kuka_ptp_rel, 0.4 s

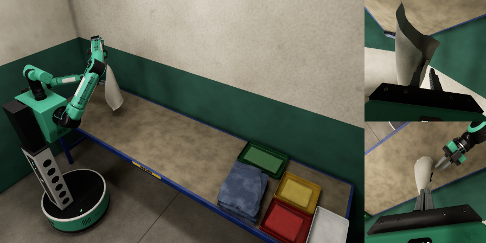R joints 140 11 -117 72 133 -92 67, 608 -42 536, 13 -4 -99, 29 96 0, 2. L joints 66 45 -66 108 100 -25 -23, 637 35 314, 37 -91 -20, 93 38 -1, 22. Torso joints 640. Base. Camera -587 -1639 1470, 64 44 -63, 57 -82 0

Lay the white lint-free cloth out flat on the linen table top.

R: PTP_REL {A1 -0.05, A2 0.05, A3 -0.04, A4 0.19, A5 -0.04, A6 0.17, A7 0.08}
R: GRIP(0.4)
L: PTP_REL {A1 0.51, A2 -2.50, A3 -1.87, A4 -2.15, A5 -1.05, A6 1.55, A7 -0.30}
L: GRIP(21.4)
SET_torso({t1 1.4})
